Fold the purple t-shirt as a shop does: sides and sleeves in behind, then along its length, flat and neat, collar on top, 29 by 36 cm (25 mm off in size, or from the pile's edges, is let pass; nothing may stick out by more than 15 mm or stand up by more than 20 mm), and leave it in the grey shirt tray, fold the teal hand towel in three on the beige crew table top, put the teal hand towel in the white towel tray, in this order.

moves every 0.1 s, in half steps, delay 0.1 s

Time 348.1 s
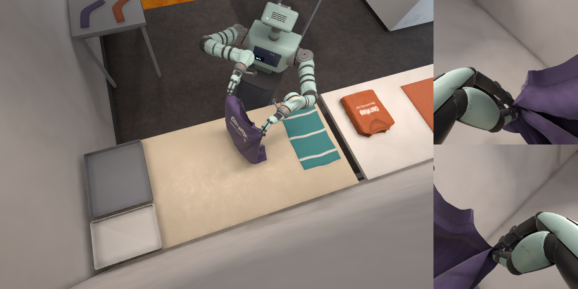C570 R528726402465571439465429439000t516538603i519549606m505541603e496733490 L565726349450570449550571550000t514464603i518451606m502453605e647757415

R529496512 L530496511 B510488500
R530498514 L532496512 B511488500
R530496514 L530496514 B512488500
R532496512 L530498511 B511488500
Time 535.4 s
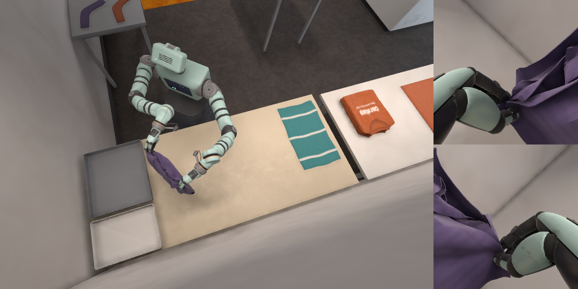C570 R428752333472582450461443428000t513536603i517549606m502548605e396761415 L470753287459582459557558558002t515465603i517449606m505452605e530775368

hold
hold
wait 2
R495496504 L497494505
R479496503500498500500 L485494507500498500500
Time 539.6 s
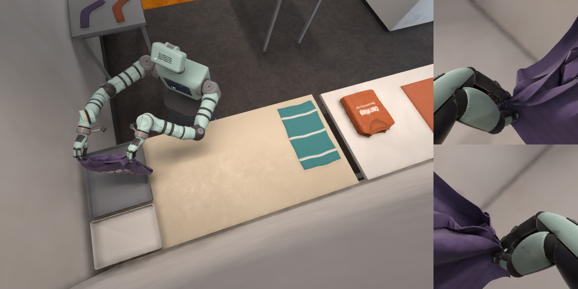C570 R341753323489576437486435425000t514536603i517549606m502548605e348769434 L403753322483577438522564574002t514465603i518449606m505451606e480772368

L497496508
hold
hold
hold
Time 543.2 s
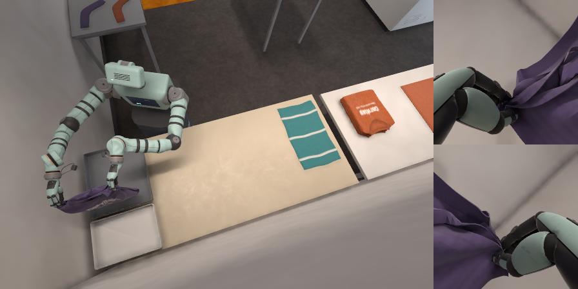C570 R331753267508576436509435424000t515536603i517549606m504548605e306769376 L390753286502577436499564577002t513465603i518450606m505451606e451772352

hold
hold
hold
hold
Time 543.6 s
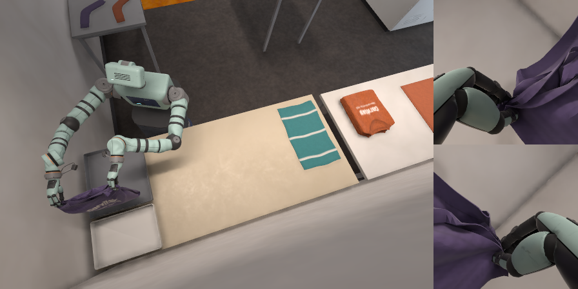C570 R331753268508576436509435424000t515536603i517549606m504548605e306769376 L391752286502577436499564577002t513465603i518450606m505451606e451772352

hold
hold
hold
hold
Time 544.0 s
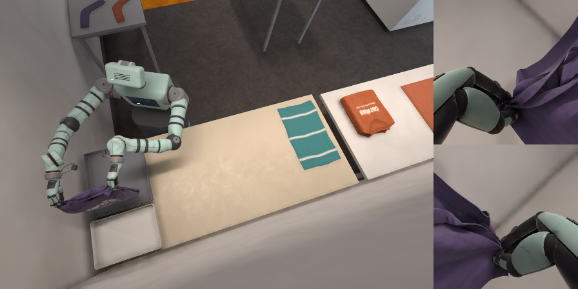C570 R331753268508576436509435424000t515536603i517549606m504548605e306769376 L391752286502577436499564577002t513465603i518450606m505451606e451772352

hold
hold
hold
hold
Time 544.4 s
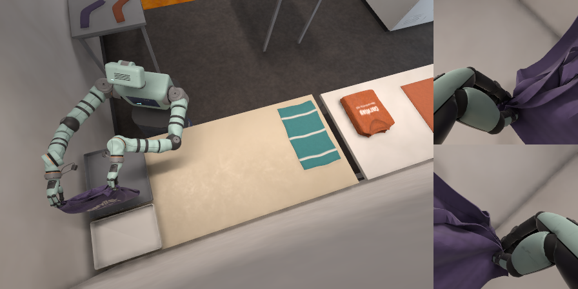C570 R331753268508576436509435424000t515536603i517549606m504548605e306769376 L391753286502577436499564577002t513465603i518450606m505451606e451772352

hold
R503500503 L503500503
R503516500 L502516499
R500532497 L502532496
R502538496 L499540496
R502538499 L499538496
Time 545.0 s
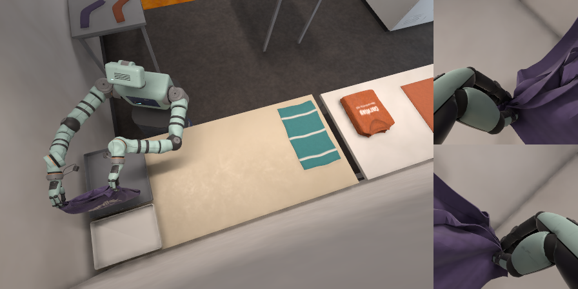C570 R331758267508576436509435424000t515536603i517549606m504548605e305772376 L391758285502577436499564577002t513465603i518450606m505451606e452776352

R500536500 L502538499500498500500
R500532500 L501534502
R501530502 L501534502
R501532504 L501532502e506514500
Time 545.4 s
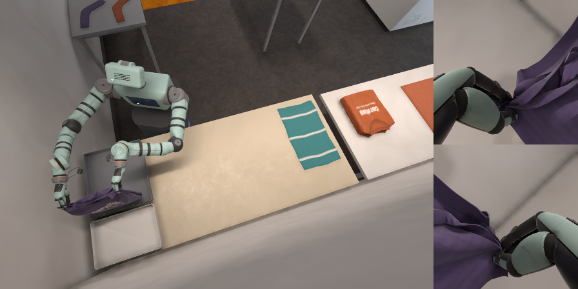C570 R331767266508576436509435424000t515536603i517549606m504548605e304778376 L390767284502577436498564577002t513465603i518450606m505451606e453782352

R501528504 L501530502501498502500
R501526504 L500526503
R501524504 L500524506
R501522507 L501522507
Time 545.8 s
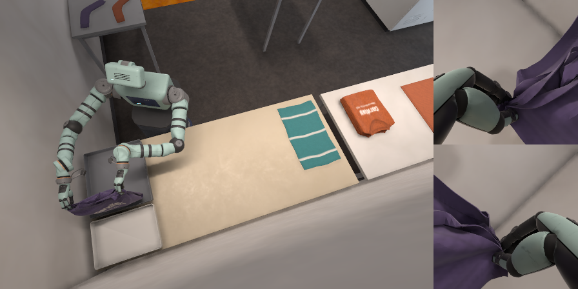C570 R331774266508576436509435424000t515536603i517549606m504548605e302782377 L390774284502577436497564577002t513465603i518450606m505451606e454785353

R501520510 L501520507
R499520511 L501518510
R500516513 L499516514
R499516514 L499516514
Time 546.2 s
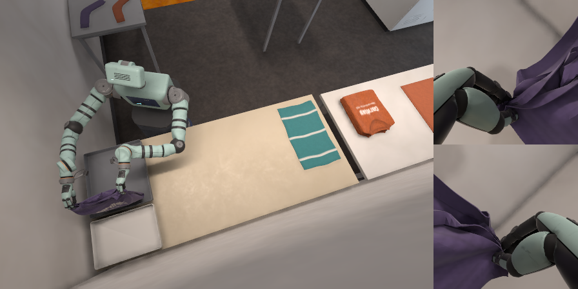C570 R330780267508576436509435424000t515536603i517549606m504548605e300786379 L390780286502577436497564577002t513465603i518450606m505451606e455789353

R499516517 L499518514
R497518518 L497518515
R497518518 L497518518e501510502
R497520518 L497518518
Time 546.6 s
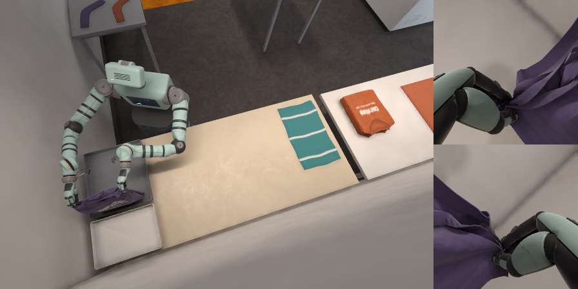C570 R329785270508576436509435424000t515536603i517549606m504548606e297790381 L389785289502577436497564577002t513465603i518450606m505451606e455793353

R497520518501500502500 L497520518
R497520518503500500500 L497522518
R496522520 L497522521
R495522522 L495522522
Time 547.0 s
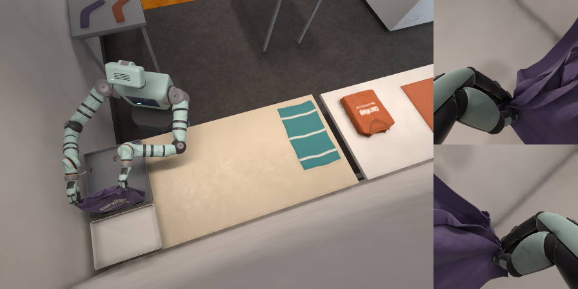C570 R328790273508577437509436424000t515536603i517549606m504548606e293794384 L388790292502577436497564577002t513465603i518450606m505451606e455797354

R498522525503502500500 L494524524503502500500
R497522527 L495522525
R495524528 L495524528
R493526529501502502500e483514520 L493524529e497518505
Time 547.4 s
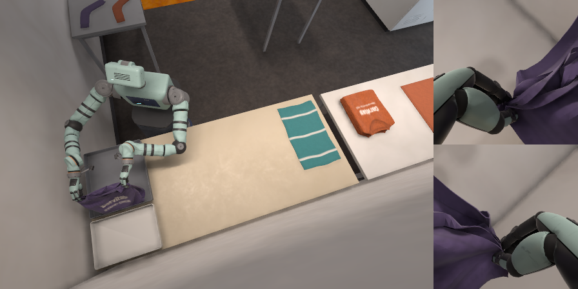C570 R327796279507578437508437423000t515536603i517549606m504548606e290798388 L386796298501578437498563578002t513465603i518450606m505451606e455802356

R493526529 L495526531503500500500e497518505
R492524531502502499500 L495526531
R493524532 L492526533
R495524531503500500500 L492524531
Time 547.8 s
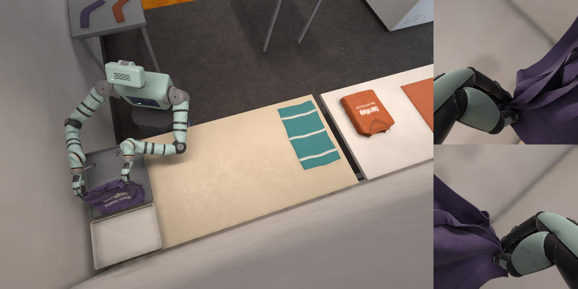C570 R325802285506578438507438422000t515536603i517549606m504548606e285802394 L384802303501578438498562578002t513465603i518450606m505451606e454808358

R498514520 L496514520502500499500
hold
R503496503
L504496502
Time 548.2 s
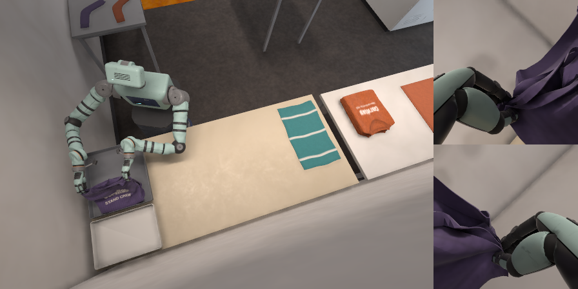C570 R324805288506579439507439421000t515536603i517549606m504548606e284803396 L383805306502579439499562579002t513465603i518450606m505451606e453810359

hold
hold
hold
R501496502
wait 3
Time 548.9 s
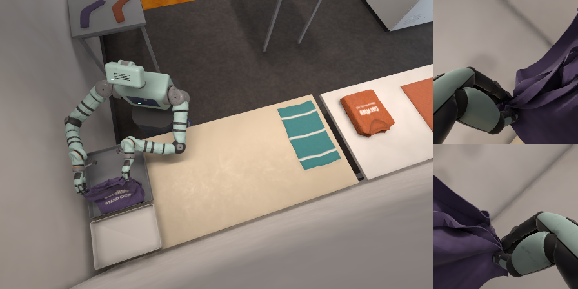C570 R324805288506579439507439421000t515536603i517549606m504548606e284803396 L383805306502579439499561579002t513465603i518450606m505451606e453810359

R503496500 L503498500
R503496497 L503498497 B498499500
R505496496 L506496495 B496498500
R506494495 L506494495 B495498500
R506494492 L503494492 B494497500
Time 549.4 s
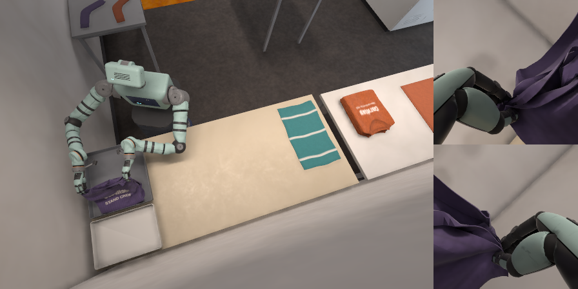C570 R324805288506579439507439421000t515536603i517549606m504548606e285803396 L383805306502579439499561579002t513465603i518450606m505451606e453809360

R507496486 L507496486 B493496500
R507498484 L507498484 B492496500
R507496481 L508498482e513482494 B490496500
R510494481498502501500 L510496481 B489495500
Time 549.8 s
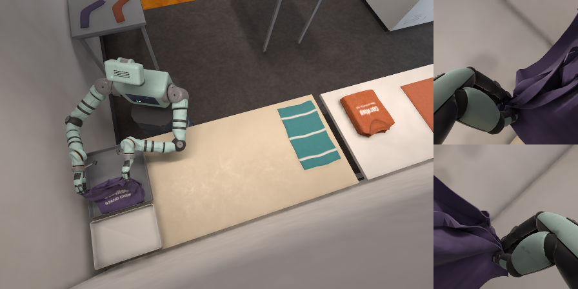C570 R324805287506579439507439421000t515536603i517549606m504548606e286802397 L383805306502579439499561579002t513465603i518450606m505451606e453807363

R510494481 L510494481 B488494500
R509496477 L509496477 B487494500
R508496475 L509496474498502501500 B487494500
R510496475 L511496472 B487494500
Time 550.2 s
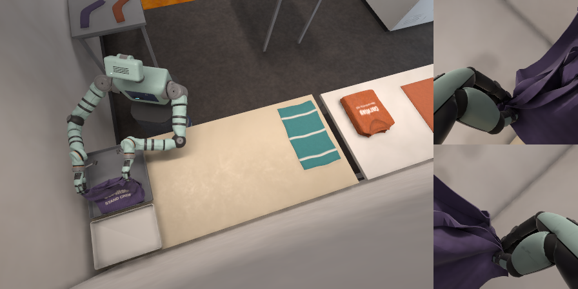C570 R323805288505579439507439421000t515536603i517549606m504548606e289801399 L383805306501579438499562579002t513465603i518450606m505451606e454804368

R512496474 L512496471 B486493500
R512494471 L511496472 B485493501
R509494474 L510494475 B485493501
R512494474 L512494474 B486493500
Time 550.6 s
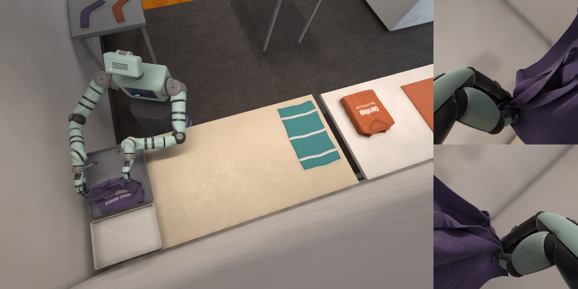C570 R324805288505579439507439421000t515536603i517549606m504548606e293799400 L383805306501579438499562579002t513465603i518450606m505451606e453801374

R511496472 L511496472e503480495 B486493500
R511498472 L511498472 B486493500
R510496475 L512496474 B486494500
R509494477 L510496475 B487494500
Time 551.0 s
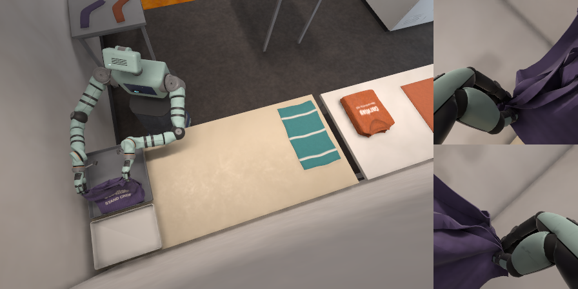C570 R324805287505579439507439421000t515536603i517549606m504548606e297796402 L383805306501579438499562579002t513465603i518450606m505451606e452798380

R512494480 L510496478 B488494500
R509496479 L509496479 B488495500
R507496481 L507496481 B489495500
R508496485 L507496484 B491495500
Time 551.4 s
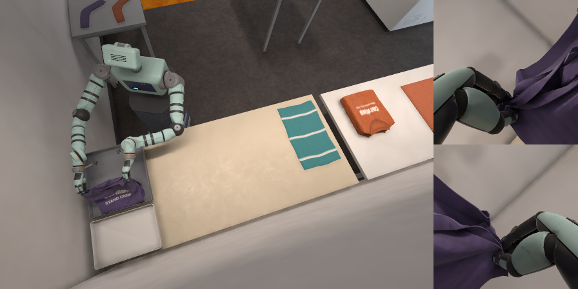C570 R324805287505579439507438422000t515536603i517549606m504548606e302792404 L383805306501579438499562579002t513465603i518450606m505451606e450796385

R505496488 L507496484 B492496500
R507496489 L507498486 B492497500
R506496495 L506496492 B494497500
R506494498 L505494496 B496498500
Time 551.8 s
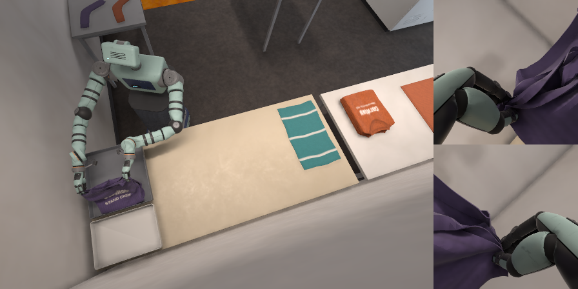C570 R324805288505579439507438422000t515536603i517549606m504548606e306789405 L383805306501579438499562579002t513465603i518450606m505451606e448795388

R502496499 L502496496 B497499500
R504498502 L503498497
hold
hold
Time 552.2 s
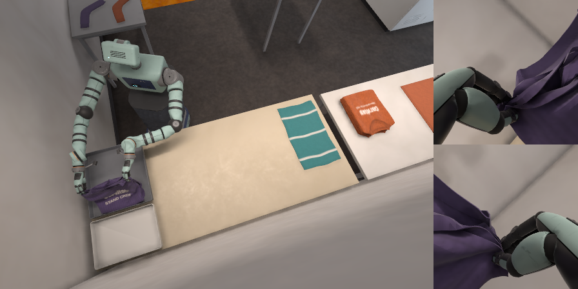C570 R324805287505579439507438421000t515536603i517549606m504548606e309788405 L383805306501579438499562579002t513465603i518450606m505451606e448795389

hold
hold
hold
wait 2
R498510523 L496510517
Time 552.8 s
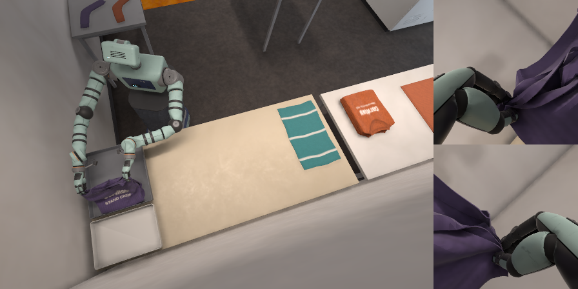C570 R324805288505579439507438422000t515536603i517549606m504548606e308788405 L383805306501579438499562579002t513465603i518450606m505451606e448795389

R494522536 L492522531
R490526540502500499500 L489526536503500500500
R490526540 L489524536
R491526539503500500500 L493524535
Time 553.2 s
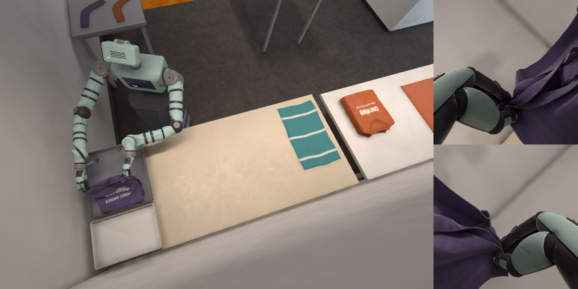C570 R322811295505579439507439421000t515536603i517549606m504548606e298797411 L381811313501579439499561579002t513465603i518450606m505451606e448800390

R492524536 L493524535
R493524535 L492526533503500500500
R495524534502498499500 L492526531e494516505
R492524533 L492524531e495514504
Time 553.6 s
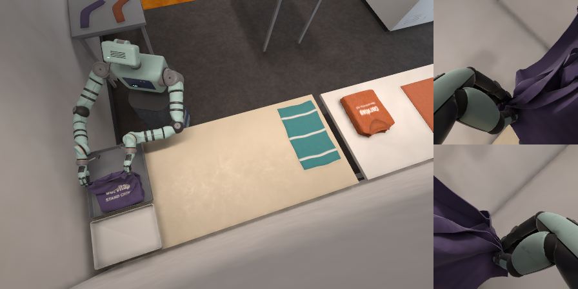C570 R320817302505580440507440420000t515536603i517549606m504548606e291804416 L379817320501580440499560580002t513465603i518450606m505451606e449806392

R493524532 L492522531503498500500
R492524531503500500500 L492522531
R492522531 L492522531
R495522531 L495524531503500500500
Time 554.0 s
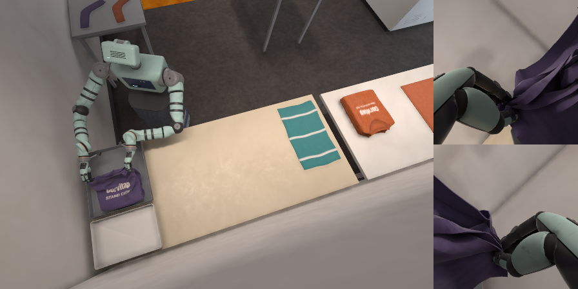C570 R317824309505581441507441419000t515536603i517549606m504548606e287810422 L377824327501581441498559581002t513465603i518450606m505451606e448811394

R493520529503500500500 L493522529
R493520529 L493522529
R495522528503500500500 L495520528503500500500
R494522526 L494520526
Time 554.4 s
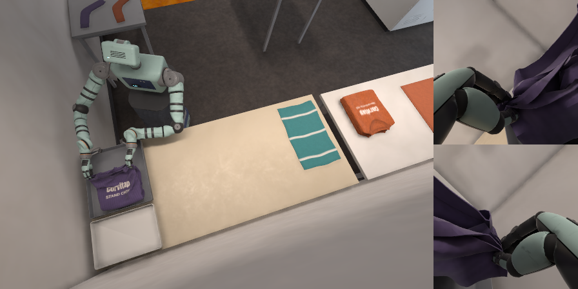C570 R316829314505582443507442419000t515536603i517549606m504548606e283814427 L375829332501582443498557582002t513466603i518450606m505451606e447816396

R494520526503500500500 L494520526502500499500e494510505
R495520528 L494522526502500499500
R494518526503500500500 L494520526503500500500
R495518525 L494518526503500500500
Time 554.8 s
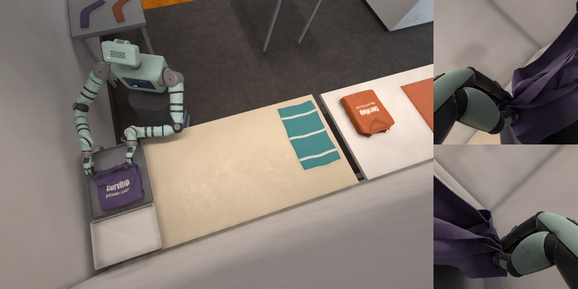C570 R314834320505583444507444418000t515536603i517549606m504548606e280817431 L373834338501583444499556583002t513466603i518450606m505451606e446819398

R495518525503498500500 L495518525503500500500t505470483
R494518524 L495518525503500500500
R495518522503500500500 L495516522
R499508514 L499510514
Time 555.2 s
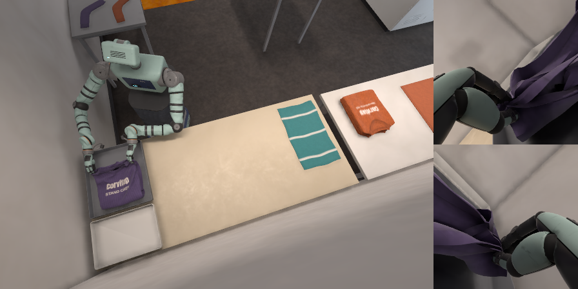C570 R312839325505584446508445417000t515536603i517549606m504548606e278820436 L372839343501584445499555584002t513466603i518450606m505451606e445823401

R501500507
hold
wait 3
R504496502
R506496500
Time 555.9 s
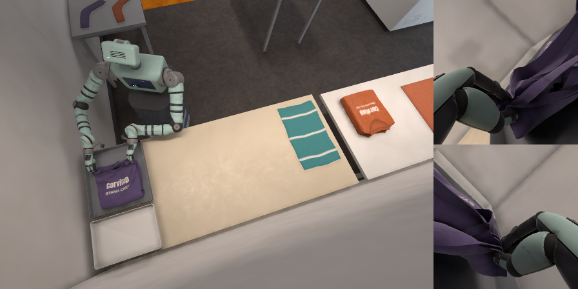C570 R312840326505584446508446416000t515536603i517549606m504548606e278820436 L372839343501584445499555584002t513466603i518450606m505451606e445824401

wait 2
R503496503
hold
R501498504 L501498504
R499504508 L499504508503498500500
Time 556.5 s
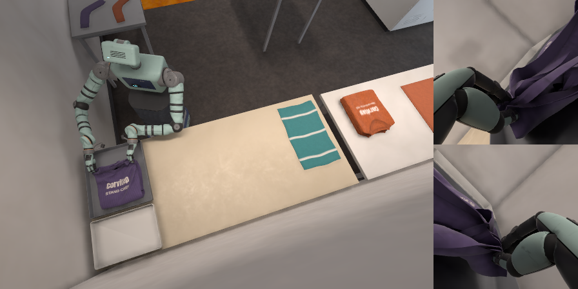C570 R313840326505584446508446416000t515536603i517549606m504548606e278820436 L372840343501584445499555584002t513466603i518450606m505451606e445824401

R499508511503498500500 L498508513
R499508514 L499510514503498500500
R499508514503498500500e493492504 L499510514
R498510513504498502500 L498508513503498500500
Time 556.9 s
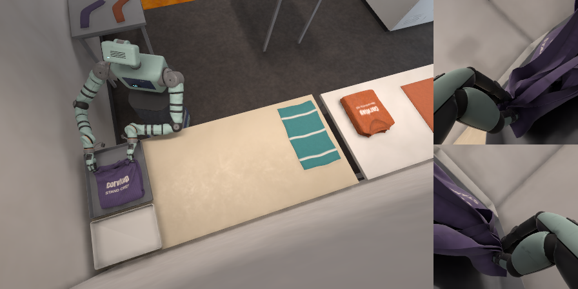C570 R312842328506585448509447415000t515536603i517549606m504548606e276820438 L371842346502585447497553585002t513466603i518450606m505451606e443826403

R498508513 L498508513504498502500
R498508513503500500500 L499510511
R499508511503498500500 L499510511503500500500
R500508513503498500500 L499510514504498499500e496502501
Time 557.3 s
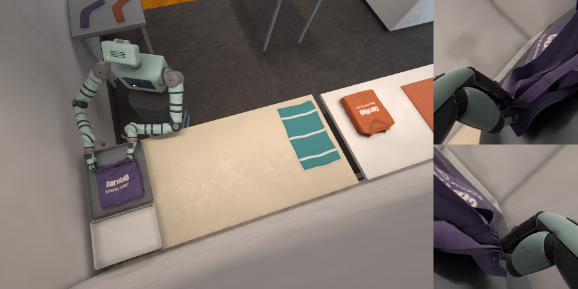C570 R311846331506586450510449414000t515536603i517549606m504548606e275820440 L370846349502586450496550586003t513466603i518450606m505451606e442828404

R499508514504498502500 L499508514
R498510513506498500500 L498508513503498500500
R498508510 L498506510
hold
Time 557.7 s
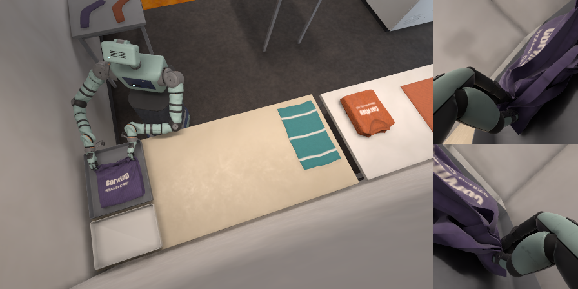C570 R310848333506588452511452413000t515536603i517549606m504548606e274819441 L369848351503587451495549587003t513466603i518450606m505451606e441829405

R501496504 L503498503
hold
hold
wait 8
R503496503504500502500 L503496503504500502500
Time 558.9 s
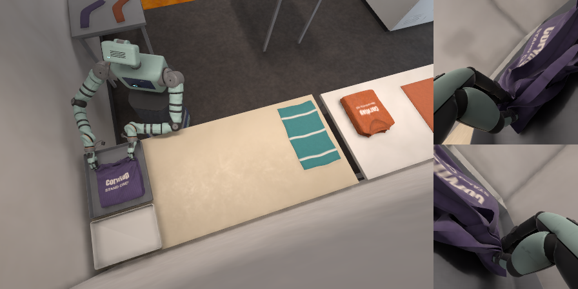C570 R310848333506588452511452413000t515536603i517549606m504548606e274819441 L369848351503587451495549587003t513466603i518450606m505451606e441829405

R501496504507500502500t501521489i499480491m500491495 L501498504508500501500t503477489i499519492m499510495
R501496504508500501500t499505498i500492497m499498498 L501498504511498501500t501493497i500508497m499503498
R501498504511500501500t498494501i500500499m499501499 L502496506510498502500t500504501i500500499m499499499
R502498506510500502500t497489502i500505500m499506500 L501498507508500501500t501509501i501496499m499495499
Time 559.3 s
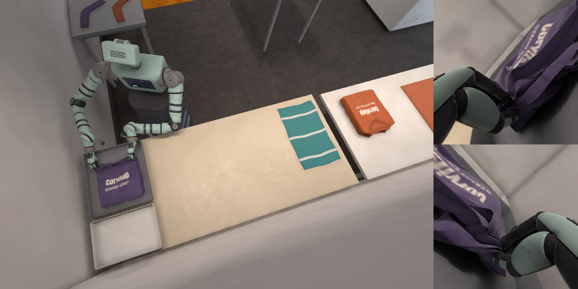C570 R310848333505591458511458410003t515533603i518550606m504549605e273817439 L369848351502591458494542590006t512468604i518450606m504450605e440830406

R501496507510500502500t497492501i500502499m500503500 L501498507508500501500t501506501i500498500m499498500
R501494507511500501500t498489500i500507499m500507500 L502496506510498499500t501509500i500494500m499493500
R501496507508500501500t500497500i500502500m500502500 L502496506510498499500t500504500i500497500m500497500
R502496506508500501500t500495500i500506500m500506500 L501498507510498502500t500506500i500495500m500494500
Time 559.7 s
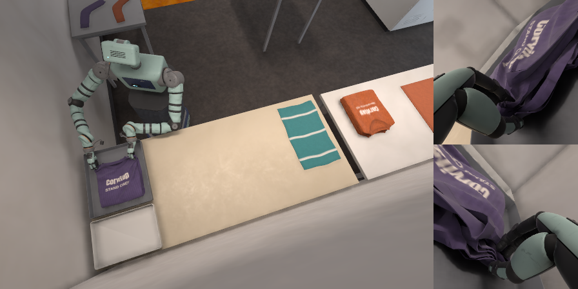C570 R310848335504593465512464407020t512522604i518555605m503555605e272814438 L369848353503593465493535593021t513478605i518444605m503444605e439830406

R502496506511500501500t501498500m500503500 L501496507510498502500t500501500i500498500m500498500
R501496507510500502500t500495500i500506500m500506500 L501496507508498501500t500505500i500495500m500495500
R499496508510500502500t500498500i500502500m500502500 L501496507508500501500t500502500i500498500m500498500
R499494508510500502500t500494500i500505500m500506500 L501496507508500501500t500506500i500494500m500494500
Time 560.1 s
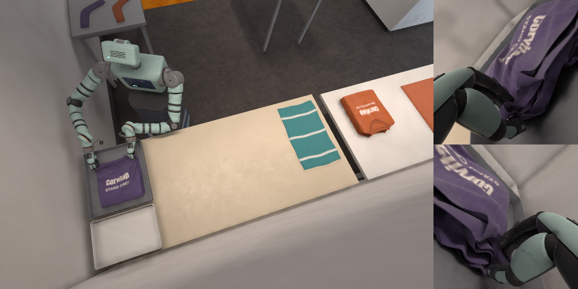C570 R310849336503596472512472405028t512519604i518560605m503560605e272811437 L369848354502596472492529596029t513481605i518440605m503440605e437831407

R502496509508500501500i500504500 L499496508508498501500
R501496510508500501500 L501496510508498501500e492498499
R499496511508500501500 L502498511510500499500i500499500
R500496513508500501500 L500496513508500501500
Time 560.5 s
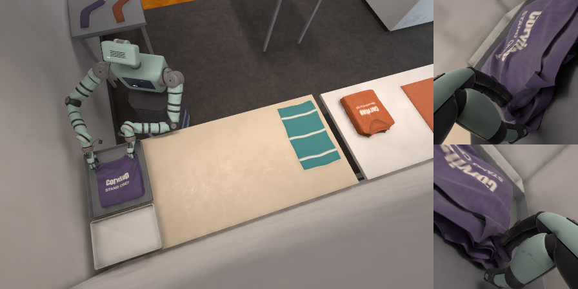C570 R309849339503598479512479403037t512515604i518564605m503565605e271809436 L369848356502598479491521597037t513486605i518436605m503435605e435832408

R499494514510500502500 L499496514510500502500
R497494515510500502500 L499496514510500502500
R499496514508500501500 L500496513508500501500
R502496511508500501500 L500496513508500501500
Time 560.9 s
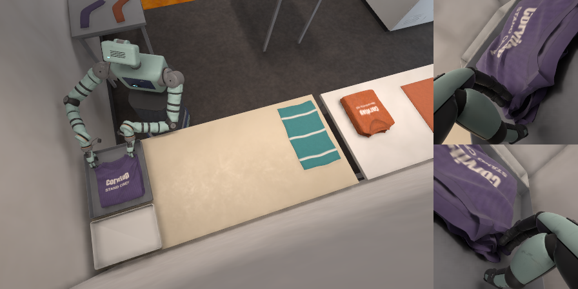C570 R308848341502599485512485402037t512514604i518564605m503565605e270807436 L368848359501599486491514599037t513486605i518436605m503435605e433833410

R504494507510500502500t500499500i500501500m500501500 L499494508508500501500t500501500i500499500
R504490505508502501500 L501492507507500499500
R505484503507504499500t500498500i500502500m500501500 L502486506506500500500t500502500i500498500m500499500
R508476503507504502500 L500478506507500502500t500501500i500499500
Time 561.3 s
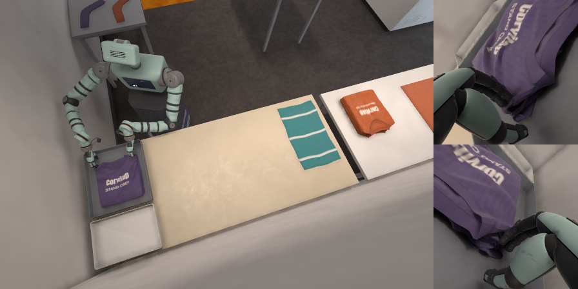C570 R309847342501600492511492401039t512514604i518565605m503565605e270805434 L368847361501600491491509599039t513487605i518435605m503435605e431834411

R508468503507504502500i500502500m500501500 L500470506507500502500t500502500i500499500m500498500
R508462503507504499500 L501462504506500500500t500501500i500499500e480490496
R508456503506504500500t500498500i500502500m500502500 L501456504506500500500t500502500i500498500m500498500e476486494
R508454503507504502500 L501454502507500499500
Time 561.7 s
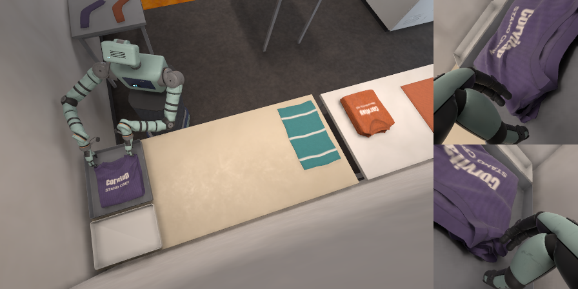C570 R310840343500600497508497400042t512512604i518567605m503567605e271800432 L367840361500600497491503600042t513488605i518433605m503433605e426832411

R510454502507504502500 L501456502506500500500
R507470502 L503470503503500500500
hold
R501496502 L501496502
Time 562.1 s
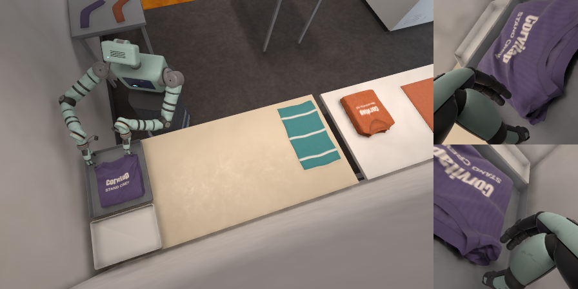C570 R311834343500600500506500400044t512511604i518568605m503568605e271797430 L367834361500600500491500600044t513489605i518432605m503432605e422831412

hold
hold
hold
L504496502
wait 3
R501502489499498498500 L502506493498498501500t500499500i500501500m500501500
